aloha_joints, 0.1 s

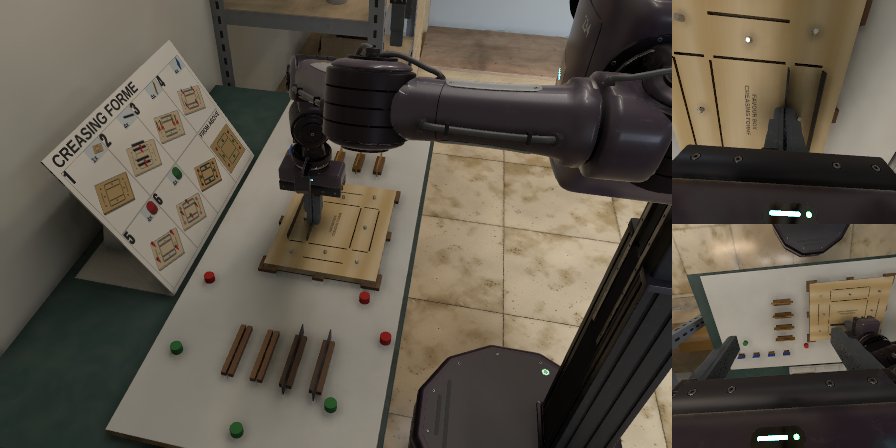R joints -19 140 43 122 -70 44 159, 393 -209 338, 0 0 -100, 0 100 0, 110. L joints 91 5 -114 73 -67 8 70, 508 -1 44, 0 0 -100, 100 0 0, 1. Torso joints 777. Base. Camera 295 738 733, 16 -72 -68, -98 -22 0
[1.592, 0.081, -1.991, 1.280, -1.172, 0.132, 1.222, 0.01, -0.339, 2.446, 0.751, 2.136, -1.220, 0.776, 2.767, 1.00, 0.777, 0.000, 0.000, 0.000]

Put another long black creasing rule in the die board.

[1.592, 0.081, -1.991, 1.279, -1.173, 0.134, 1.222, 0.15, -0.339, 2.446, 0.751, 2.136, -1.220, 0.776, 2.767, 1.00, 0.777, 0.000, 0.000, 0.000]
